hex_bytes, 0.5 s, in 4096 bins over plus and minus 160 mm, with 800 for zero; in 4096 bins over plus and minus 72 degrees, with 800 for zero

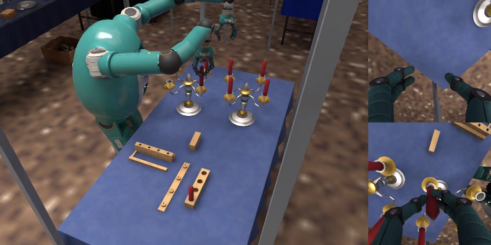R 77 820 1302, -3 100 0, -100 -3 -2, 9, tips 0 -12 145, 12 11 146, -12 16 146. L 231 835 1706, 0 100 0, -97 0 -26, 60, tips 0 39 145, 12 -38 147, -12 -38 147. Base. Camera 1883, -1 66 75, 100 2 0

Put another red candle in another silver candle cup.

8017FB850800800800FFF800800800800800800800800800800800800800800800859800800800800800800800800800800800800
